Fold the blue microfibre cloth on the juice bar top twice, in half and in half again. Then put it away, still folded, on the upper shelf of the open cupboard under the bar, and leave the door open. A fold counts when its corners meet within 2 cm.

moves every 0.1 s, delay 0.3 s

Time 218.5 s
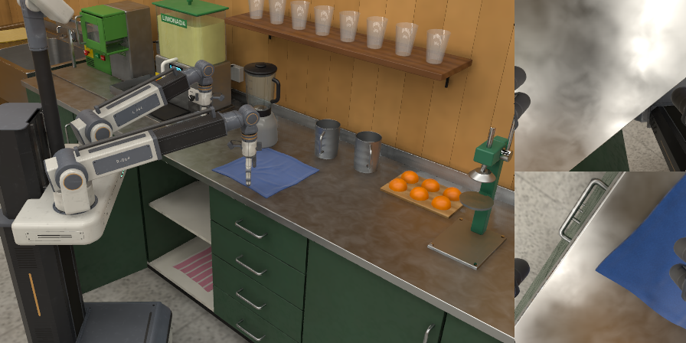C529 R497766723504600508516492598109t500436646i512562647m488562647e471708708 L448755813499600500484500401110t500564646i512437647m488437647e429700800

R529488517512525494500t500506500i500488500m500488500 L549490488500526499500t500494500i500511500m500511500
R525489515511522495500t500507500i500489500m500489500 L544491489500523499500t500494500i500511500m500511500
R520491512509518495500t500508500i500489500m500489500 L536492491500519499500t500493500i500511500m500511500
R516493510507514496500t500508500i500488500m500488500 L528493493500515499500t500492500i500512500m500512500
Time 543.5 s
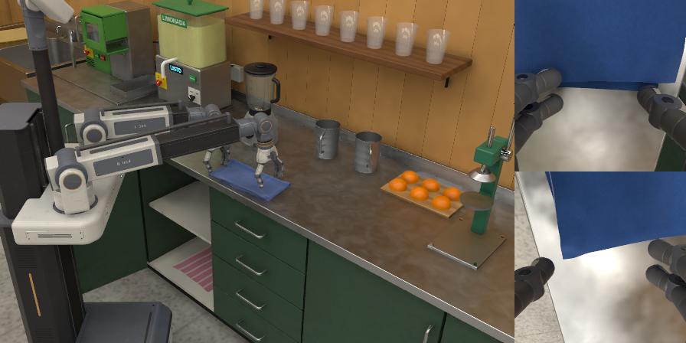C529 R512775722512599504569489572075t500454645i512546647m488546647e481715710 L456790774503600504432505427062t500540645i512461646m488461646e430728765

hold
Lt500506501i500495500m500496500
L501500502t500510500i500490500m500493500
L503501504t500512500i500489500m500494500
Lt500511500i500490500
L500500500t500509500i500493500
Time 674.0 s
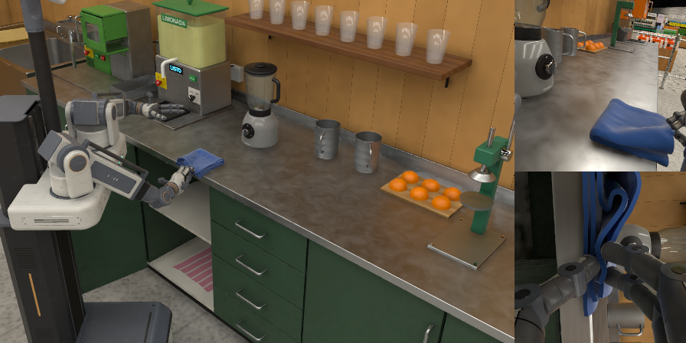C529 R429793764536505593502400504000t500492646i512508647m488508648e393772695 L405752829591495459459491409126t500576646i512426647m488426647e347747831

Rt500508497i500494498m500492497
R501497499499499500500t500517492i500488494m500486493
R502495499499498500500t500525487i500483491m500481490
R503492499499498500500t500527485i500481490m500479489
R503491499499498500500
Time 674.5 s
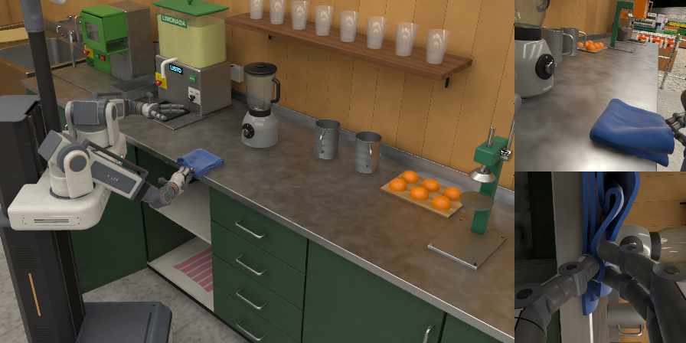C529 R429793764536505593502400504000t500490647i512506648m488506648e393772695 L405752829591495459459491409126t500576646i512426647m488426647e347747831

R502492498499497500500
R502493498
R501495499500499500500
hold
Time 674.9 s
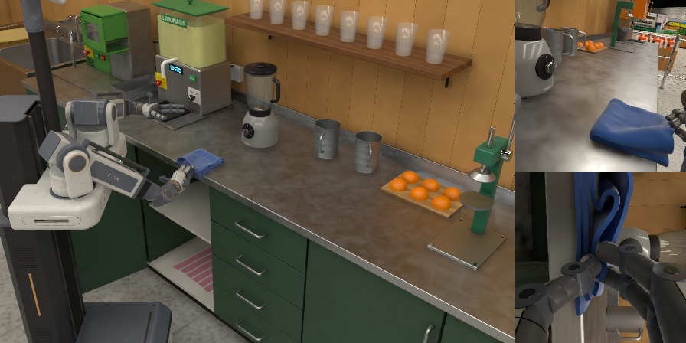C529 R430790764533507594502400507000t500493647i512505647m488506648e396768694 L405752829591495459459491409126t500576646i512426647m488426647e347747831

R500499499
hold
hold
hold
hold
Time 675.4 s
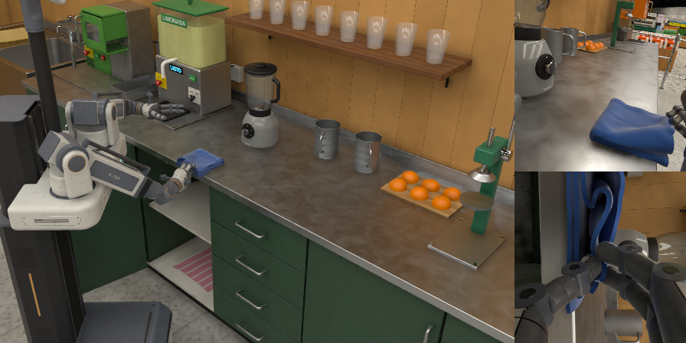C529 R431789764531507595502400507000t500493646i512505647m488506648e396767694 L405752829591495459459491409126t500576646i512426647m488426647e347747831

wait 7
R501499499499498500500
R503498499499497500500
R505497498499497501500
R506496497498497501500
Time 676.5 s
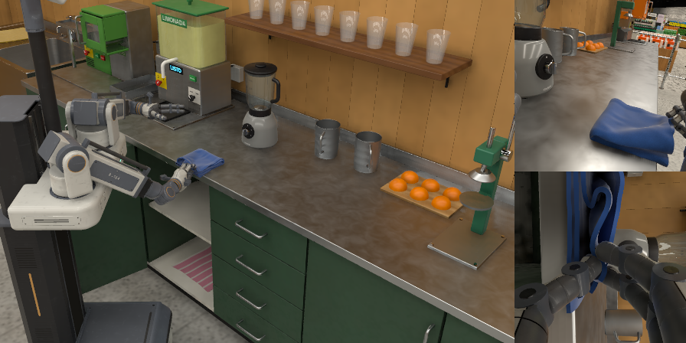C529 R431789764530508595502400508000t500493646i512505647m488506648e397767694 L405752829591495459459491409126t500576646i512426647m488426647e347747831

R507495497498497500500
R508495497498497500500
R508496497499497501500
R507496497499497501500
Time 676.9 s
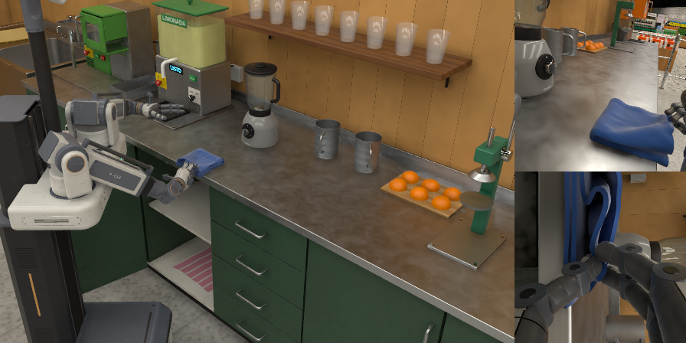C529 R433788763526510596503401510000t500493646i512505647m488506648e400766693 L405752829591495459459491409126t500576646i512426647m488426647e347747831

R506497497498497500500
R504498498498497500500
hold
hold
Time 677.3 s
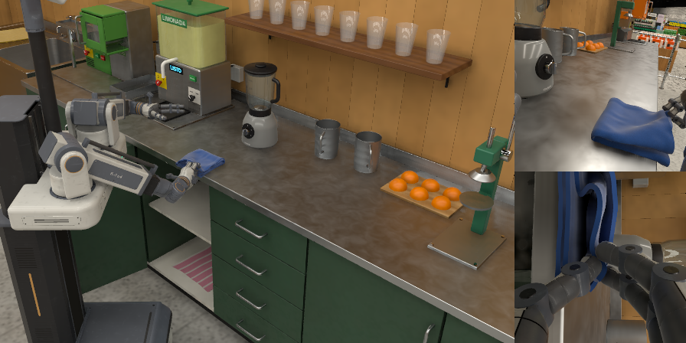C529 R436786762522512597503401512000t500494646i512505647m488506648e405764692 L405752829591495459459491409126t500576646i512426647m488426647e347747831

hold
hold
hold
hold
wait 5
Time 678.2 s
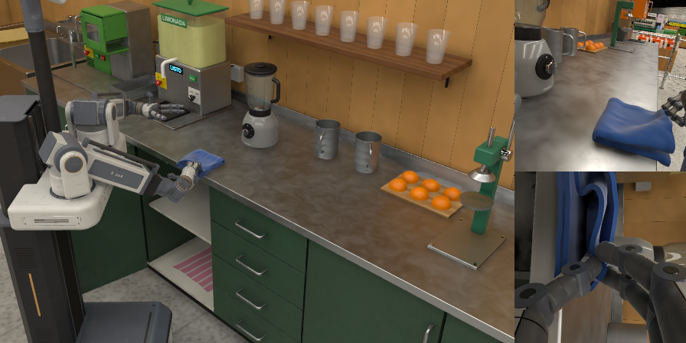C529 R437786762520514597503401513000t500494646i512505647m488506648e407763692 L405752829591495459459491409126t500576646i512426647m488426647e347747831

hold
hold
hold
hold
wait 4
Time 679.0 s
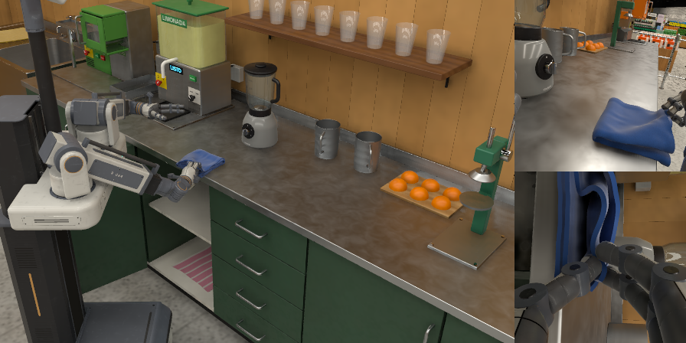C529 R437786762520514597503401513000t500494646i512505647m488506648e407763692 L405752829591495459459491409126t500576646i512426647m488426647e347747831

hold
hold
hold
hold
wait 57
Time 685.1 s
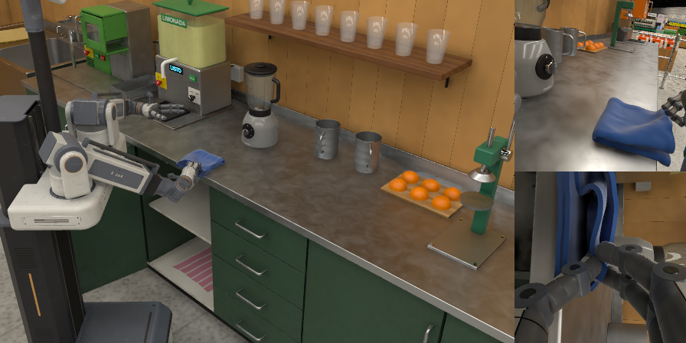C529 R437786762520514597503401513000t500494646i512505647m488506648e407763692 L405752829591495459459491409126t500576646i512426647m488426647e347747831

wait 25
R501498498t500523487i500484492m500481490
R501497498t500512492i500493495m500491494
Rt500496498i500506499m500504498
R500498499t500489499i500512500m500511499
R500499497500499500500t500488500i500513501m500511500
R499500495500497500500t500489500m500510500
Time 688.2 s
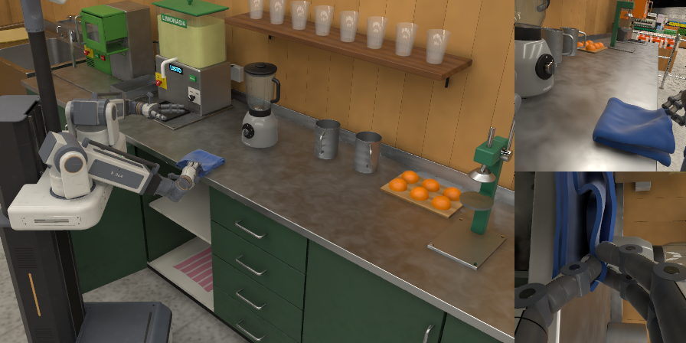C529 R437786762520514597503401513000t500493646i512505647m488507647e407763692 L405752829591495459459491409126t500576646i512426647m488426647e347747831

R497500492500496500500t500496500i500504500m500504500
R497501490500496500500m500501500
R497501488500496500500t500501500
R496501487500496500500m500499500
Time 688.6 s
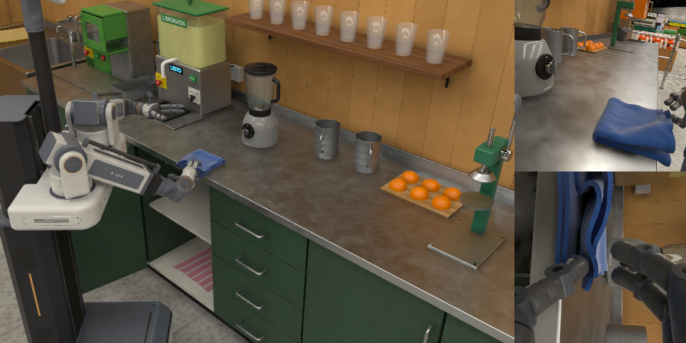C529 R436786760517514598502401514020t500481645i512518647m488518646e408763690 L405752829591495459459491409126t500576646i512426647m488426647e347747831

R496501487500497500500
R496501489500497500500
R498501492500496500500
R499500494500496500500
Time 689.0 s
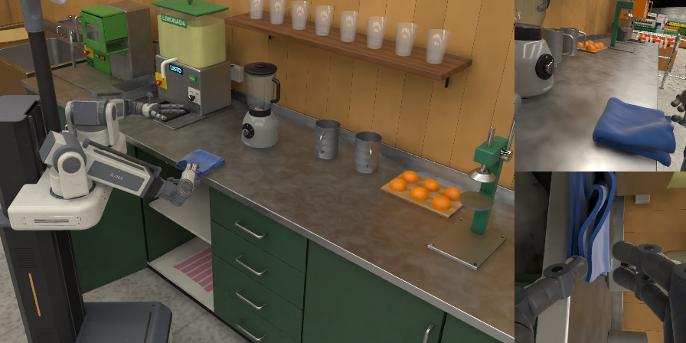C529 R435787755512514598502401514019t500481645i512517647m488517647e409763686 L405752829591495459459491409126t500576646i512426647m488426647e347747831

hold
hold
hold
R499500500501502500500t500495500i500506500m500506500 L502501496502502502500t500491500i500508500m500508500
